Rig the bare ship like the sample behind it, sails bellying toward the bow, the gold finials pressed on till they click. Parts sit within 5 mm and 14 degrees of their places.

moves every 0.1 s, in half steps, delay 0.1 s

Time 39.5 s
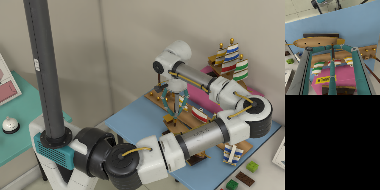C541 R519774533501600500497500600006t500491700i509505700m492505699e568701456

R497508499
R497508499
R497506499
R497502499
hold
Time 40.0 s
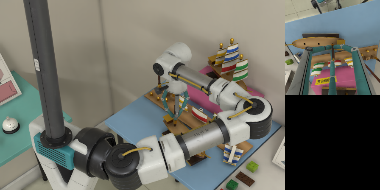C541 R519776533501600500497500600006t500491700i509505700m492505699e568702456

hold
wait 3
R497504499
R498512501
R498518501
R498520501t500501500m501500500
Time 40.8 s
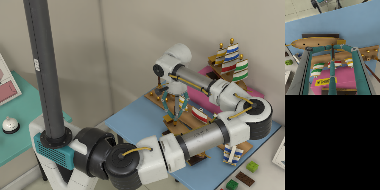C541 R519777533501600500497500600006t500491700i509505700m492505699e568703456

R496514500i499499500
Rt500499500i501500500m499500500
Rt500499500i501501500m499500500
Rt500498500i502501500m498501500
Rt500497500i502502500m497502500
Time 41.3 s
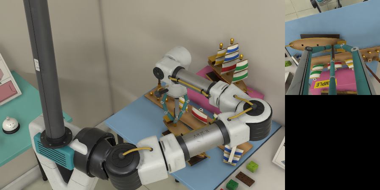C541 R519780533501600500497500600009t500490700i510506700m491505700e568704457

Rt500495500i504502500m496502500
Rm498501500
Ri501501500
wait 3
R497480499
R496458500
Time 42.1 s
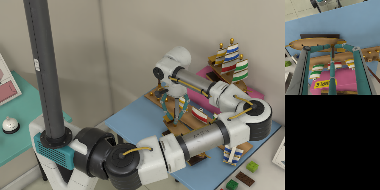C541 R519780533501600500497500600017t500485700i513508700m487507700e568704457

R496428500
R496404500500502500500
R500394511499508498500
R505396528499518498500t500498500i502500500m498501500e482446514
R514434559499538498500t500493500i507503500m493504500e477458533
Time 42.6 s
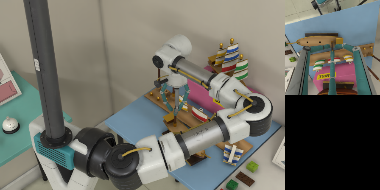C541 R519766534501600500499500600017t500485700i513508700m487507700e567698457

R522476588499554498500t500492500m493504500e473478555
R528516603501566497500e473500565
R529538609501570497500e470510573
R527548606503572497500
R528552603503570497500
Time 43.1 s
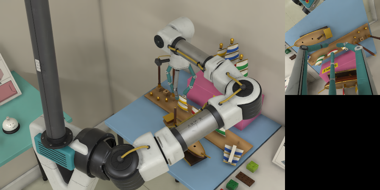C541 R523761551502600499535500594033t500476700i520511700m480511700e561693468

R528564597503564497500
R524572583504554498500
R517568556504536498500
R508556529504520498500e493528520
R502534510
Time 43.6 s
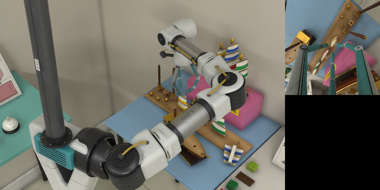C541 R528775571502600498572500570033t500476700i520511700m480511700e554699483

hold
R497504499
hold
hold
R497516499502500499500
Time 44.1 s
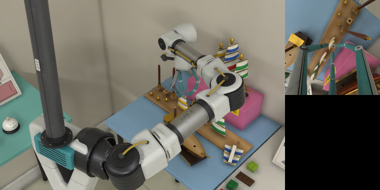C541 R529779573503600499574498567033t500476700i520511700m480511700e554701484

R497536499
R497546499
R497540499
R497524499
hold
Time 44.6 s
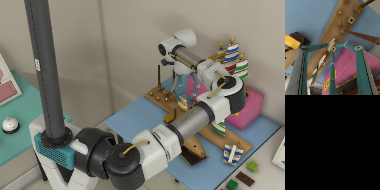C541 R529786573503600500574498567033t500476700i520511700m480511700e555705484

hold
Rt500504500i496498500m503498500
Rt500509500i491495500m508496500
Rt500502499i497498499m502499499
Rt500507498i492495497m508496498
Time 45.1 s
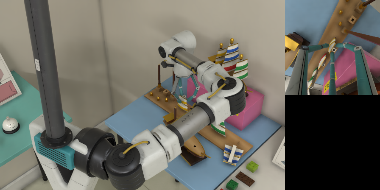C541 R529787573503600500574498567025t500481700i516509700m483510700e555705484

Rt500503500i497498500m502499500
Rm503498501
R496496500t500499500i499500500m500499500
R497488499t500503498i494497497m505497498
R497478499
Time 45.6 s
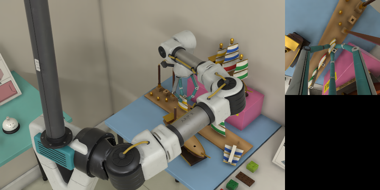C541 R529787573503600500574498567016t500485700i512507700m487507700e555705484

R497468499t500506499i493496498m507497498
R496466500t500505499i494497498
R496476500t500504499
Ri493496498m506496498
hold
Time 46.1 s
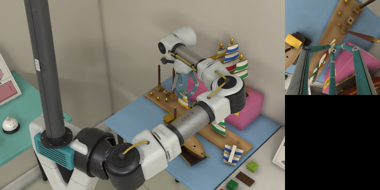C541 R529782573503600500574498567014t500486699i511506699m488507699e555703483

Ri493497498
hold
hold
R494482492500492500500e500486496
R491466480499482498500e505482487
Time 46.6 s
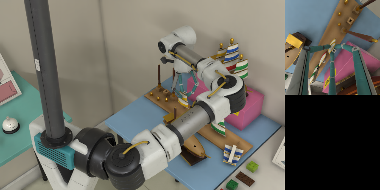C541 R528782573503600500574498567014t500486699i511506699m488506699e555703483

R486444462499464498500e513474473
R480430443497448497500e518468460
R480422431495436498500
R477420425495430498500
R477420425495428498500
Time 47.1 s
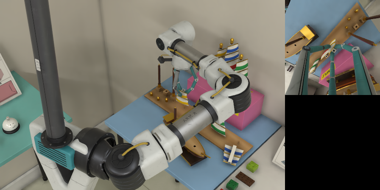C541 R527771564504600500553498585014t500486699i511506699m488506699e557697477

R477424425495428498500
R477422425495428498500
R476424423493428499500m507498498e514474451
R479426424493428499500e512474452
R477430425493428499500e511478454
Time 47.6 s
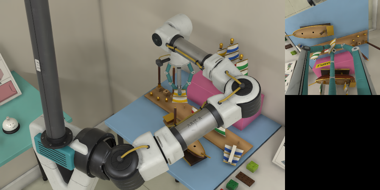C541 R524755547506600500503500600014t500486699i511506699m488506699e561691466

R479436429494430500500e511486459
R479446435494436500500e510488461
R484474452496454500500
R488500472497472499500
R493512488
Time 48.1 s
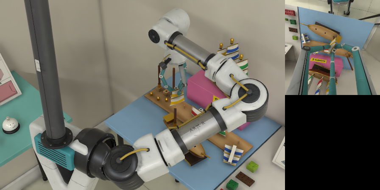C541 R521743533506600500457503590014t500486699i511506699m488507699e563687458

hold
R496502500498500501500
hold
hold
hold
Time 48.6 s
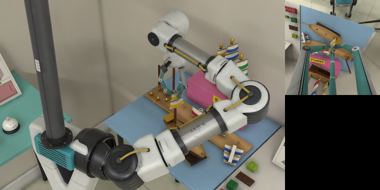C541 R521745531506600499452504588014t500486699i511506699m488507699e564688457

R497498499
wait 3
R498502501499502498500
R501506502499504498500
R498510501
R498512501i492498497
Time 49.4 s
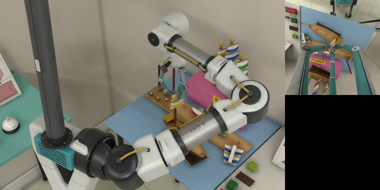C541 R521746532507600499453505588014t500486699i511506699m488507699e564688458

R496512500
R496514500
R496514500
R497514499
hold
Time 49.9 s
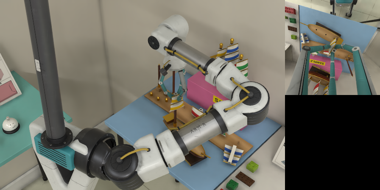C541 R521749532507600498454505588014t500486699i510506699m488507699e564690458

hold
hold
hold
R496510502500494500500
R496524502500490500500
R496546500500488500500
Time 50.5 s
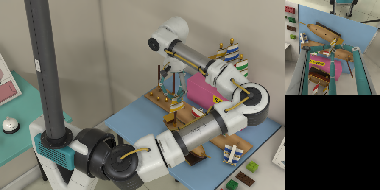C541 R521751532507600499452505588014t500486699i510506699m488507699e565691458

R497562499500490500500
R497572497
R497570499e509532496
R497556499
R497538499t500502500i495498498m506498498
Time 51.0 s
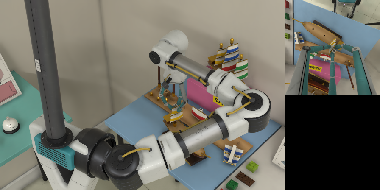C541 R521765532507600499448505585014t500486698i510506699m488507699e566697458

R497522499t500501500i498499499m502499499
Rt500499500i501500500m499500500
Rt500499500i501501500m499501500
Rt500498500i501501500m498501500
Rt500497500i502502500m498502500
Rt500494500i506504500m495503500
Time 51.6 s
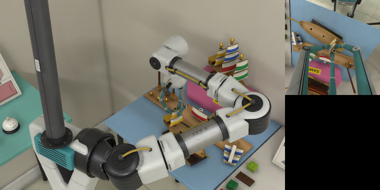C541 R521769532507600499448504585017t500485699i512507699m487507699e567699458

Rt500496500
hold
Rt500499500
Ri501500500
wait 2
R496478500
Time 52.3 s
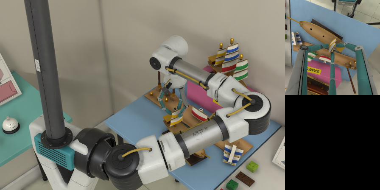C541 R521769532507600499448505585030t500479699i519511699m482511699e567699458

R496456506t500501500i498499500m502499500
R497438529500498500500t500503500i496498500m504498500
R497434560500494500500
R498442594501492502500t500503500i497498500m503498500
R498454618501490502500t500501500
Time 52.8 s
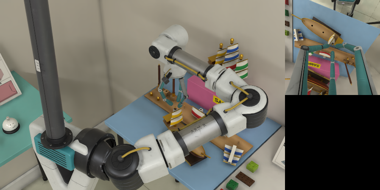C541 R522759538507600499446504584023t500481699i515509699m485509699e565696461

R498464629501490502500t500504499i494496498m506496498e448486593
R498470631501488502500t500499500i500500501m499500500
R499472633501488502500t500503500i496497499m504498499
R501474632503488501500t500499501i502501501m497502501
R502476634503488501500t500501500i497498499m503499500
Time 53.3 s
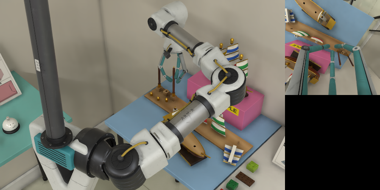C541 R522752565504600499439503579015t500484699i511506699m489506698e553693481

R500480628503490501500t500500501i503502501m497502501
R498496603503492501500m498501501e423508576
R499510570e446510551
R499512535504496498500
hold
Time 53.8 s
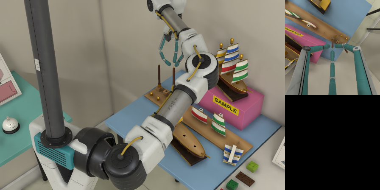C541 R522751588503600499434502575019t500484700i514508700m486508700e536694500

hold
hold
R499520503
R499544503500498500500
R499574503
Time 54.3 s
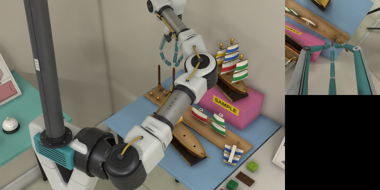C541 R522753589503600501434502575019t500484700i514508700m486508700e536695501

R496594502
R496608500e516552498
R499612498
R498612496
R498606496
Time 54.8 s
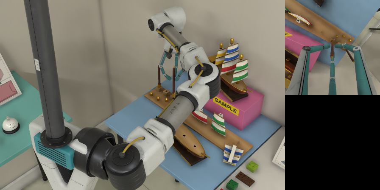C541 R523774589503600500433502574019t500484700i514508700m486508700e539704501

R497584497
R497558499
R497530499
R497512499
hold
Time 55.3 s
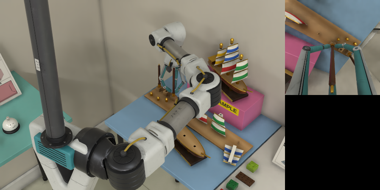C541 R523789589503600500433502574019t500484700i514508700m486508700e540713501

Rt500504500i497499500m503498500
Rt500506500i495497500m505497500
R497498499t500506500
Rt500504500i496497500m504498500
Rt500502499i498499499m502499499
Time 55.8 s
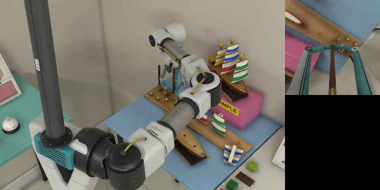C541 R523790589503600500433502574008t500490700i510505700m491505700e540714501

Rt500503499i497499499m502499499
R497496499m502499499
R497484499
R497472499i498498499
R497460499e497480499
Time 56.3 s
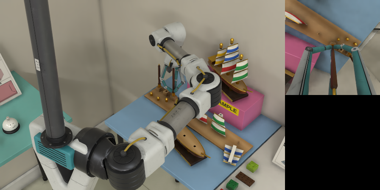C541 R523789589503600500433502574006t500492699i509506700m492505699e540714501

R497460497e497476499
R497468499
hold
R497492499
hold
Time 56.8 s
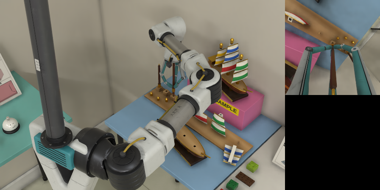C541 R523783589503600500433502574006t500492699i509505699m492505699e540710501

hold
hold
R499480492
R500462480500502500500
R501440456500504500500
R501430430500508500500
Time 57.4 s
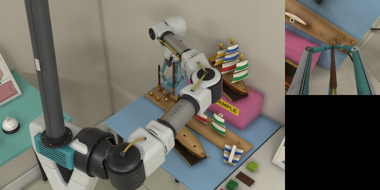C541 R523780588503600500433502574006t500492699i509505699m492505699e541708500

R504426407500510500500
R507426393500510500500e564462415
R507432382500512500500e563460406
R507434378498512501500
R507436378498512501500
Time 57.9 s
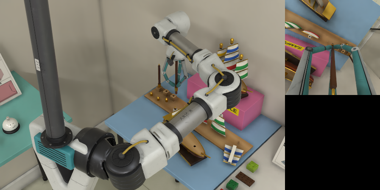C541 R524766570503600501438501579006t500492699i509505699m492505699e554700484

R508438380498512501500
R508440380498512501500
R510444379498512501500
R510464374498512501500e537490391
R509488372498512501500e535502388
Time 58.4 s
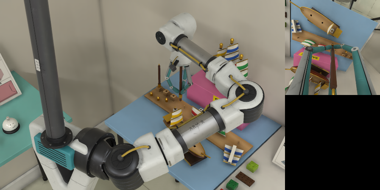C541 R527753544503600502446500584006t500492699i509505699m492505699e564695463

R507532387496510502500e532522400
R502570412498508501500e528540417
R500596444e522548445
R499600468498504501500
R498582484
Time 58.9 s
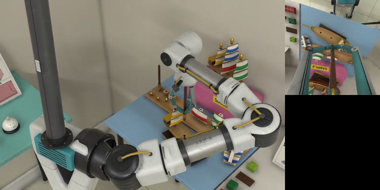C541 R529761522503600501452500587006t500492699i509505699m492505699e570699444

R495562493
R497534497
hold
R497504499
hold
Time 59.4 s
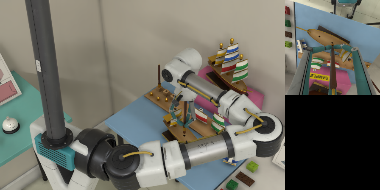C541 R529773520502600500452501588006t500492699i509505699m492505699e572705442

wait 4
R497498499
R499500498500502500500
R499502498
R499502498
R497502499
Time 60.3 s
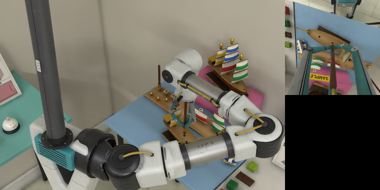C541 R529774520502600500453501588006t500492699i509505699m492505699e572705442

R497502499
R497504499
R497506499
R497508497
R497508497
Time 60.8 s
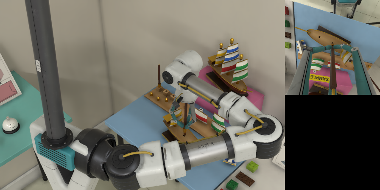C541 R529775520502600500453501588006t500492699i509505699m492505699e572706442

R497506499
R497504499
Rt500501500i497500499
Rt500499500
hold
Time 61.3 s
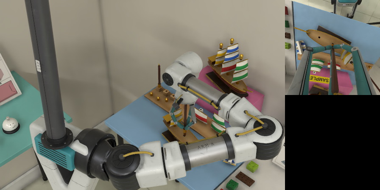C541 R529777520502600500453501588005t500493699i509505699m491505699e572706441

hold
Rt500501500i498499500
hold
hold
R496494502
R496492502
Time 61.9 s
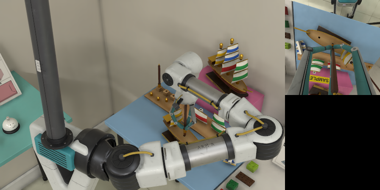C541 R529777520502600500453501588006t500492699i509505699m491504699e572707441

R496490500
R496492500
hold
hold
hold
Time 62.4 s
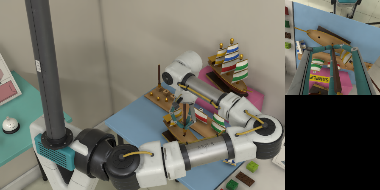C541 R529776520502600500453501588006t500492699i509505700m491504699e572706442

R497494499502500504500
R498492496504500505500
R498494496
R497500497
R497502499501500502500
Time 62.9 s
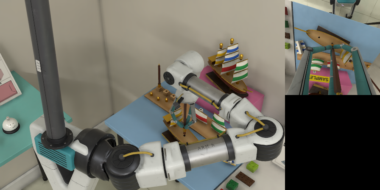C541 R529775520500600502453499588006t500492699i509505700m491504699e572706440

R498504501
R498504501
R497504499
R496506500
R496508500
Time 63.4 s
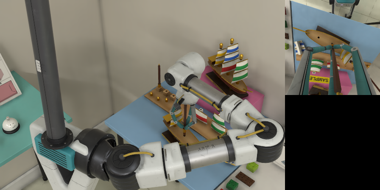C541 R529776520499600502453498588006t500492699i509505700m491504699e573707439

hold
hold
R497500499
hold
hold
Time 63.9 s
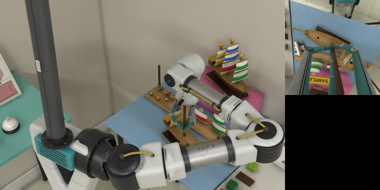C541 R529778520499600502453498588005t500492699i509505700m491504699e573708440

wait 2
R497496499
R497494499
R499492498
R499492498501500502500
hold
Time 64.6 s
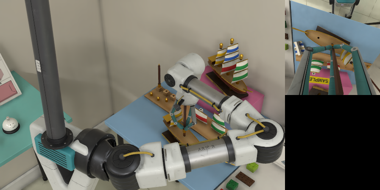C541 R529777520499600502453498588005t500492699i509505700m491504699e573708439

hold
hold
R496496500
hold
hold
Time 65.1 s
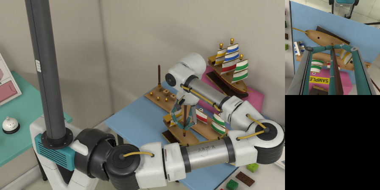C541 R529777519498600502453497588005t500492699i509505700m491504699e573708439

R496502500
R497506499
R497510499
hold
hold
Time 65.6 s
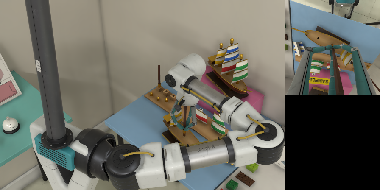C541 R529778519498600502453497588005t500492699i509505700m491504699e573708439

hold
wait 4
R497494499
R498490501
R498488501
R497490499501502502500
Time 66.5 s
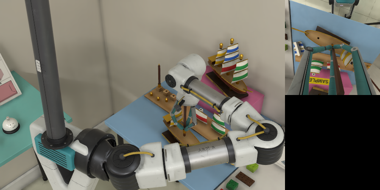C541 R529778519498600502453497588006t500492699i509505700m491504699e573708439

hold
hold
hold
hold
R498496501
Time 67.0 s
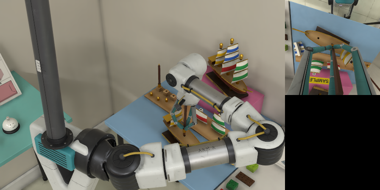C541 R529777519497600503454496589006t500492699i509505700m491504699e573708438

R500496500500498500500
R500500500
R499504498
R497508499
R497508497
